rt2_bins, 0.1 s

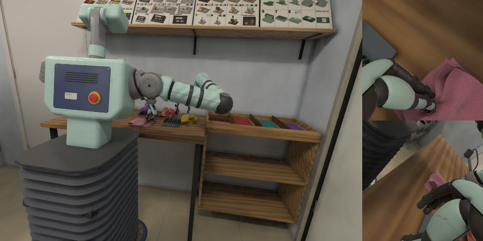R 363 -338 933, 0 -1 -100, 0 100 -1, 44, tips 13 11 105, 18 67 105, 3 68 105. L 453 -88 830, 3 57 -82, 3 82 57, 0, tips 12 -34 106, 19 -42 106, 4 -40 106. Base. Camera -650 -471 1158, 95 13 -27, 15 -99 6

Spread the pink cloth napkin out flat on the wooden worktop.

0 128 128 128 128 128 128 116 128 128 128 128 128 128 128 128 128 128 129 131 125 128 128 255 128 128 128 128 128 128 128 128 128 128 128 128
